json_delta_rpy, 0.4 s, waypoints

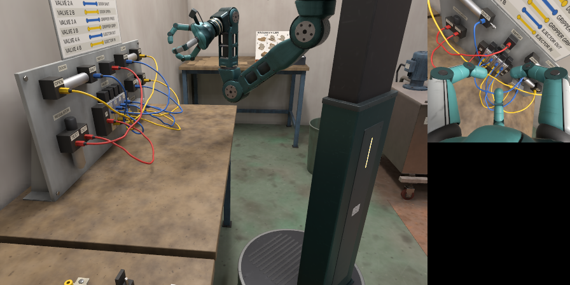R 417 309 1158, 49 76 -42, 85 -52 5, 45, tips 0 -31 136, 27 15 137, -27 15 137. Base. Camera -510 860 1290, 71 -56 -42, -62 -78 -2

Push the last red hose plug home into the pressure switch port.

{"arm": {"position": {"x": -6.5, "y": -5.9, "z": 0.1}, "rotation": {"roll": -0.1, "pitch": 0.2, "yaw": 0.2}, "thumb": {"thumb_x": 0.0, "thumb_y": 0.0, "thumb_z": -0.1}, "index": {"index_x": -0.3, "index_y": -0.2, "index_z": -0.2}, "middle": {"middle_x": 0.0, "middle_y": -0.4, "middle_z": 0.0}}, "base": {"forward": 0.1, "left": 0.0, "turn_left": 0.0}}
